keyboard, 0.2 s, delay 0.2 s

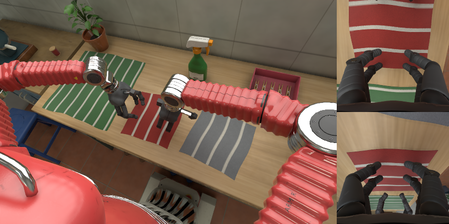R -107 646 308, -27 96 11, -36 0 -93, 50, tips 18 -33 147, 18 33 147, -18 33 147, -18 -33 147. L -246 645 363, 27 96 -12, -37 -1 -93, 50, tips 18 33 146, 18 -33 147, -18 -33 147, -18 33 147. Camera 687, -14 88 46, 99 16 0

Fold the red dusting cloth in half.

R> f2 x1 L> f3
